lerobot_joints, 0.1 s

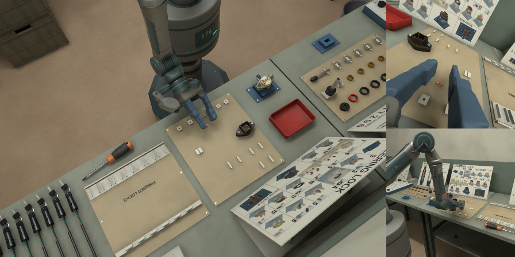R joints 55 47 129 134 60 -6, 474 -361 45, 88 -16 -45, -11 -98 13, 30. Torso joints 165. Camera 792 -682 964, -33 28 -90, 72 69 -5
{"j1.pos": 54.8, "j2.pos": 47.5, "j3.pos": 128.7, "j4.pos": 134.3, "j5.pos": 60.4, "j6.pos": -5.5, "grip.pos": 33, "t1.pos": 164.6}

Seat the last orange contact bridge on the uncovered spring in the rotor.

{"j1.pos": 54.7, "j2.pos": 47.9, "j3.pos": 128.8, "j4.pos": 134.8, "j5.pos": 60.7, "j6.pos": -5.9, "grip.pos": 33, "t1.pos": 164.6}
